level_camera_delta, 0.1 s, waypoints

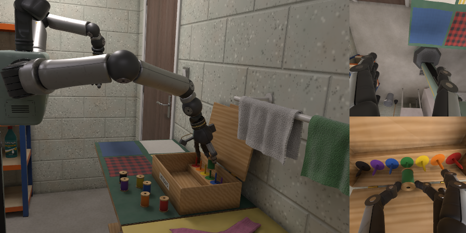R 171 397 1157, 40 91 14, -33 0 94, 26, tips 0 -22 145, 23 78 145, 0 22 146, -23 78 145. L -426 185 1710, 0 100 0, 33 0 -94, 126, tips 0 76 145, 23 -74 147, 0 -74 147, -23 -74 147. Base. Camera 527, 1 20 98, 100 -6 0

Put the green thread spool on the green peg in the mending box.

R500506500500500500486t500508498i500500500m500488497r500500500 L500500501500500500500 B500500500
